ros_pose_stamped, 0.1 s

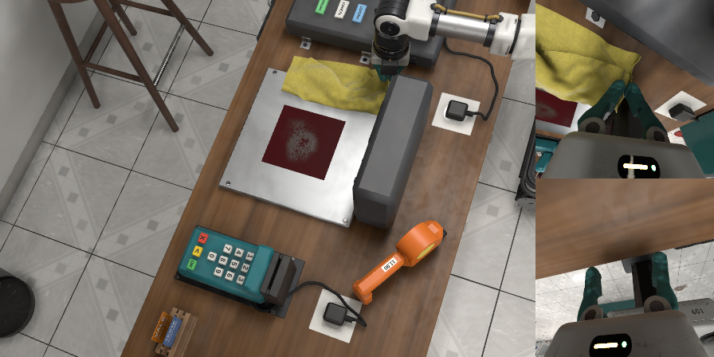R 399 46 58, 1 0 -100, 0 -100 0, 72. L 614 358 51, 1 8 -100, -97 -24 -3, 0. Camera 437 1037 1256, 26 -29 -92, -92 -36 -14
right_pose: {position: {x: 0.3988, y: 0.0460, z: 0.0582}, orientation: {x: 1.000, y: 0.000, z: 0.003, w: 0.000}}
right_gripper: {position: 0.0720}
left_pose: {position: {x: 0.6140, y: 0.3585, z: 0.0508}, orientation: {x: -0.786, y: 0.617, z: 0.021, w: 0.032}}
left_gripper: {position: 0.0005}

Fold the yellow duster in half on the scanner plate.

right_pose: {position: {x: 0.3988, y: 0.0459, z: 0.0583}, orientation: {x: 1.000, y: 0.000, z: 0.003, w: 0.000}}
left_pose: {position: {x: 0.6110, y: 0.3543, z: 0.0390}, orientation: {x: -0.777, y: 0.629, z: 0.022, w: 0.015}}
left_gripper: {position: 0.0002}
